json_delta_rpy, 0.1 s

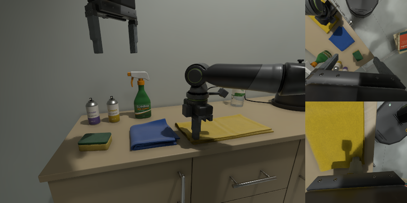R 445 -216 20, 0 0 -100, -73 69 1, 0. L 598 -42 309, 0 0 -100, 0 100 0, 110. Camera 299 244 286, 55 -79 -29, -83 -56 -4

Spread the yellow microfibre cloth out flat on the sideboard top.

{"right": {"position": {"x": -0.7, "y": 1.4, "z": 5.0}, "rotation": {"roll": -0.8, "pitch": -0.8, "yaw": 0.0}, "grip": 0.31}}
